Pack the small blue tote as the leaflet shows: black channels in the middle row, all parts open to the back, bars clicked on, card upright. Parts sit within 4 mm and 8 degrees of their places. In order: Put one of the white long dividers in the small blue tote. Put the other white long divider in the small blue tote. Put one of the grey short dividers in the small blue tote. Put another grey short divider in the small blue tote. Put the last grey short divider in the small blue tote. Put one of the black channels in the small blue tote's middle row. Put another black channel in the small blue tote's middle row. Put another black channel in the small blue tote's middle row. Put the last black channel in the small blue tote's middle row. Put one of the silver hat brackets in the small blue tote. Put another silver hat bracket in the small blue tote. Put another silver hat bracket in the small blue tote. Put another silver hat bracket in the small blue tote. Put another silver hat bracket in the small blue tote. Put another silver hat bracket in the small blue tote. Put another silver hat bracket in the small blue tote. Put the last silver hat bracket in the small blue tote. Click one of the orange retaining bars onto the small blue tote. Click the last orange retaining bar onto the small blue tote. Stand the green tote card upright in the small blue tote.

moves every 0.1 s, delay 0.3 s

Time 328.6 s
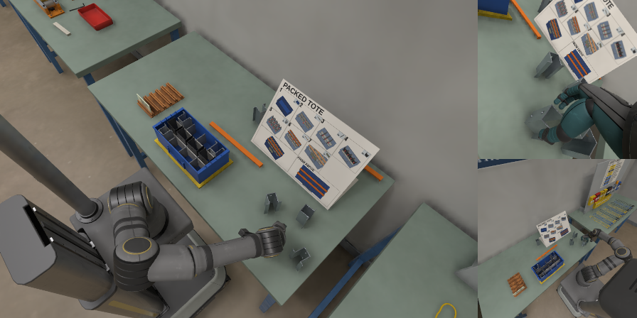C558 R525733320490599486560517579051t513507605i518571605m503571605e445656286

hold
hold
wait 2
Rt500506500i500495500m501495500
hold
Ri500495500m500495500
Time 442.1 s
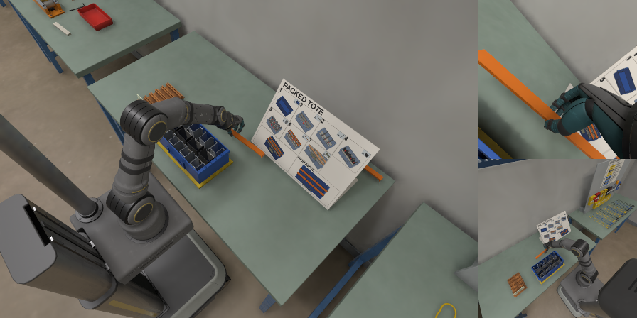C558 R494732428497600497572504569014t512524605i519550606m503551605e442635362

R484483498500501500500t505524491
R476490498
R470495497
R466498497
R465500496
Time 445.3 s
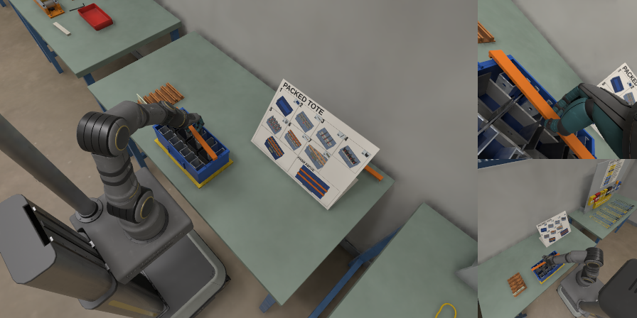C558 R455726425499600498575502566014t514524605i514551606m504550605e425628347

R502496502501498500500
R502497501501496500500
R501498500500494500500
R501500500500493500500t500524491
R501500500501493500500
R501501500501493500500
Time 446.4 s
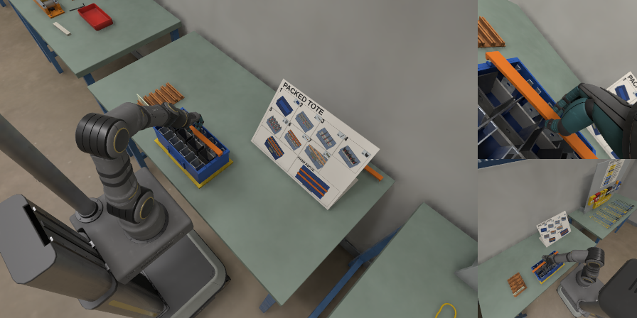C558 R456725425499600500567501575014t512524605i514551606m504551605e425627346

Rt500524491
hold
R500500500500501501500
R500501500500502501500
R500501499500503501500
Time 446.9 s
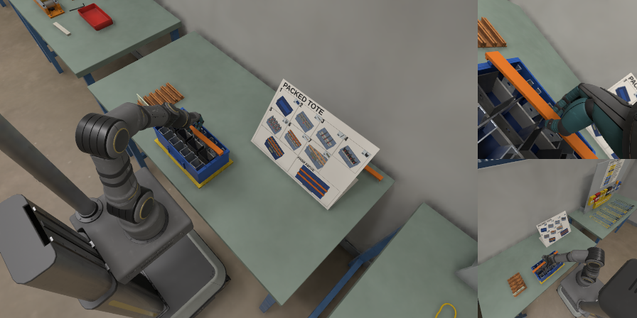C558 R456725425499600500566501575014t512524605i514551606m504551605e425627346

R500501499501503500500
hold
R501500499500501500500
hold
hold
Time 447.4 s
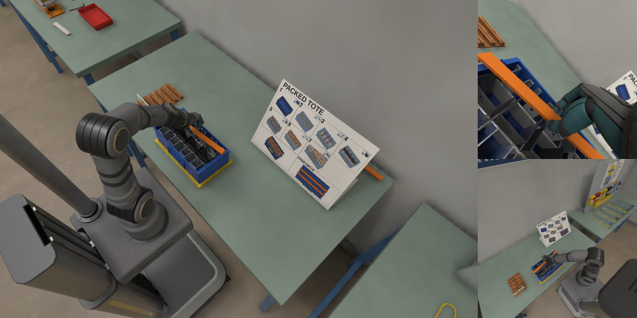C558 R455725425498600500568501573014t510524605i514551606m504551605e425627346

hold
hold
R500500500500501500500
R500500501500503500500
R500500501500504500500
R501499501501504500500
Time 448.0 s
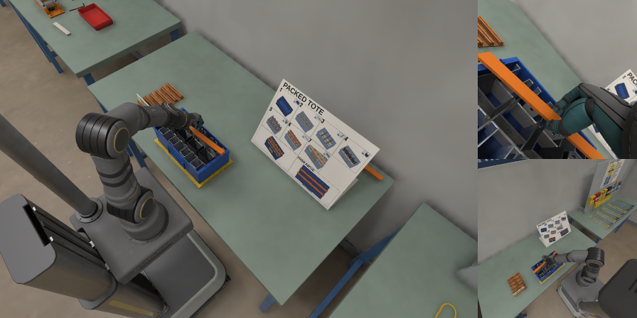C558 R455725425498600500569501573014t510524605i514551606m504551605e425627346

R501499500501504499500
R501499499500504499500
R500500499500504500500
R501500499500503500500
R501500500500502500500t504524492i502482493m500493497
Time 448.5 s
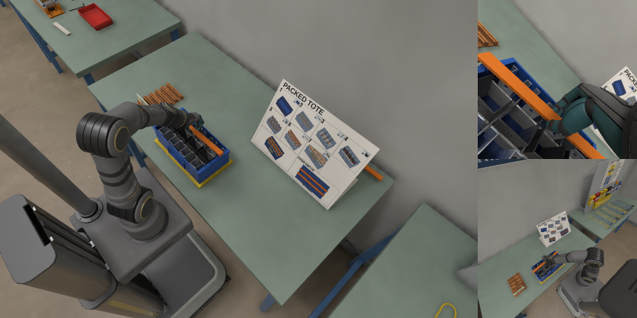C558 R455725425499600501573500568014t510524605i514551606m504551605e425627347

hold
hold
hold
hold
R500500499500499500500
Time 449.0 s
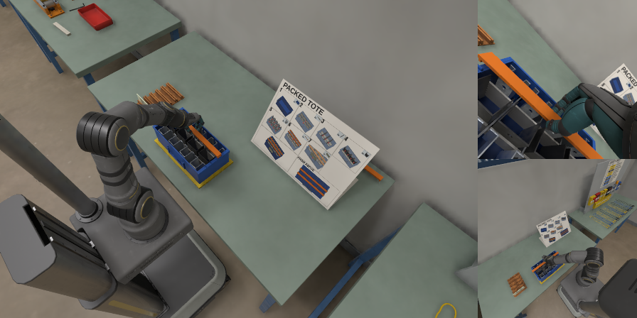C558 R455725425499600501575500566014t511524605i514551606m503551605e425628347

hold
R499501499500498500500
R500502500
R500503500
R500503500
R500503500
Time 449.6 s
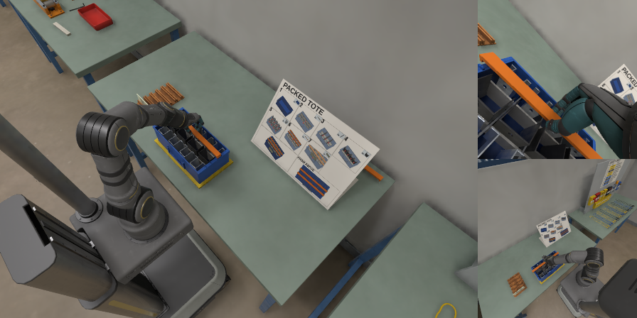C558 R455726425499600500575500567014t511524605i514551606m503551605e425627347

R501503500
R501503500
R501501500
hold
hold
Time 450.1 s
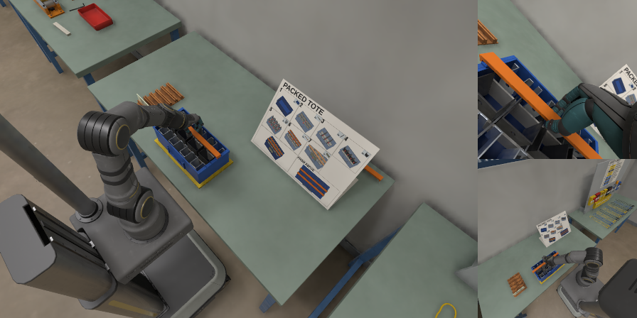C558 R455727425499600500574500567014t511524605i514551606m503551605e425628348

Rt503524491i503481492m500494498
hold
Rt502524491i501482493
R501500499i497486495
R502500499
R503500498i497485494
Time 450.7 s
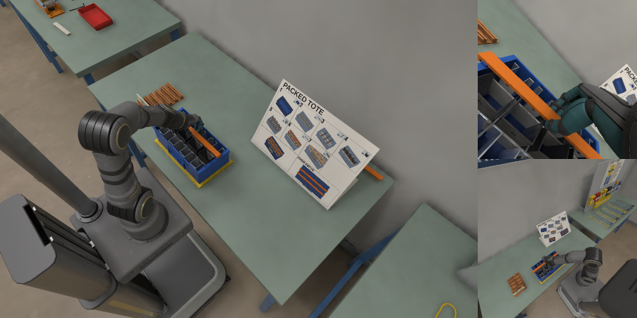C558 R455727425499600500574500567014t512524605i521550606m503551605e425628348

R503500498
R503500498501499500500
Ri498483493
R502500499
R502500500
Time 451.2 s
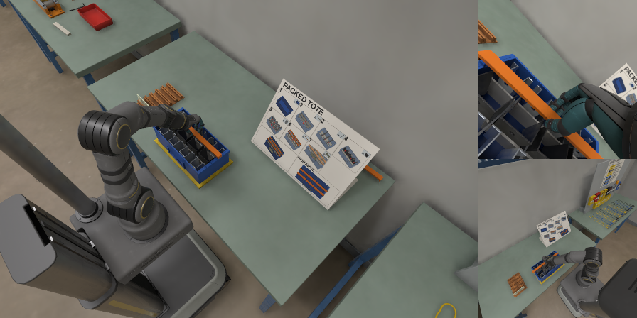C558 R455728425499600500574500567014t512525605i519551606m503552606e425628348

hold
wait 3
R501500499
R501501499
R501502499
hold
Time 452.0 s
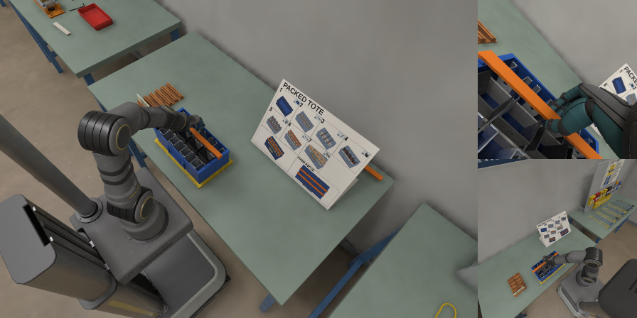C558 R456728425499600501574500567014t512524605i519551606m503552606e425628348

R501502500500500501500t502523491
R501502500
R501502500
R501499500
hold
